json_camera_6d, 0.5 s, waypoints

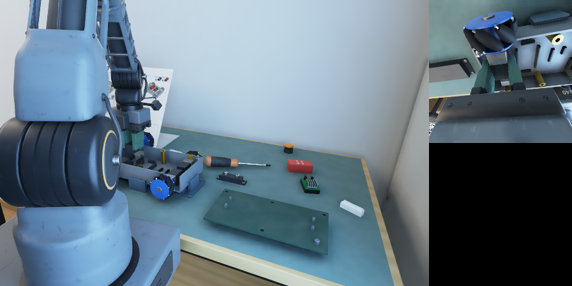R -234 1 766, -3 94 35, 93 16 -34, 26. Base. Camera 362, 3 -93 -35
{"arm": {"position": [-0.234, 0.001, 0.766], "rotation": [0.375, -0.314, 0.872, 0.926, 0.163, -0.340], "gripper": 0.026}, "base": [0.000, 0.000, 0.000]}

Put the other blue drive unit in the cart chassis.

{"arm": {"position": [-0.233, 0.011, 0.770], "rotation": [0.375, -0.316, 0.871, 0.926, 0.163, -0.340], "gripper": 0.000}, "base": [0.000, 0.000, 0.000]}
